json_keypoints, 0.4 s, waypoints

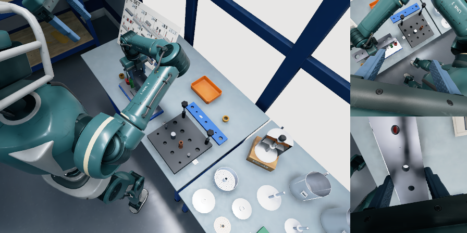R 480 -31 1018, 1 1 -100, 86 -50 0, 56. L 287 -28 1429, 14 -50 -85, -96 -28 0, 82. Base. Camera -59 -461 1808, 44 19 -88, 40 -92 1
{"right": {"points": [478.6, -32.2, 1138.1, 447.1, -12.0, 1018.0, 512.6, -50.1, 1018.3]}, "left": {"points": [269.3, 32.2, 1530.9, 237.7, -42.5, 1428.8, 335.4, -13.8, 1428.4]}, "base": [0.0, 0.0, 0.000]}

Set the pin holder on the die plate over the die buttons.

{"right": {"points": [442.9, -41.7, 1135.2, 414.7, -24.5, 1015.2, 471.7, -57.5, 1015.2]}, "left": {"points": [267.8, 32.3, 1531.3, 236.4, -42.4, 1429.1, 334.1, -13.6, 1428.9]}, "base": [-0.1, 0.0, 0.000]}
